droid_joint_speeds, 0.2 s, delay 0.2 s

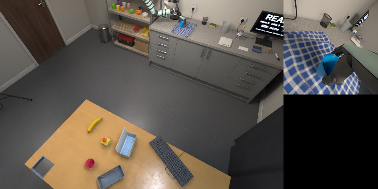R joints -25 28 82 2 -72 -1, 575 283 148, 0 0 -100, 91 42 0, 66, tips 15 8 124, 24 89 125, 5 90 125, -14 83 122, -36 84 110. Torso joints 401. Base. Camera 1265 -2097 1442, -31 51 -80, 86 52 0

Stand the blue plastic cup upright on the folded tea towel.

[0.00, -0.01, -0.07, 0.00, 0.08, 0.00, 0.47, 0.000, 0.000, 0.000, 0.000, 0.000, 0.000, 0.000, 0.000, 0.000, 0.000, 0.000, 0.000, 0.000, 0.000, 0.000, 0.000, 0.000, 0.000, 0.00]
